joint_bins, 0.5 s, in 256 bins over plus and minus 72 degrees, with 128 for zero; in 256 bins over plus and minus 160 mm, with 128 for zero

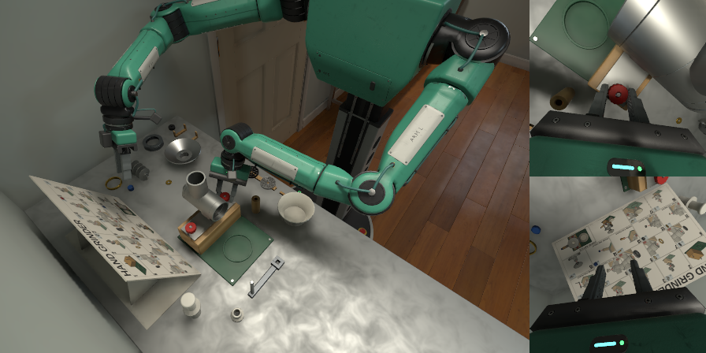R joints 68 53 -71 88 -105 63 46, 721 -325 244, 40 22 -89, 15 94 30, 41. L joints 55 -1 -84 85 -145 90 112, 541 -141 102, 34 0 -94, 47 -87 17, 32. Torso joints 820. Base. Camera 891 289 864, -50 -39 -77, -63 77 2

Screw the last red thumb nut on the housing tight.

128 128 128 128 128 128 128 96 135 129 120 128 136 123 94 0 128 128 128 128
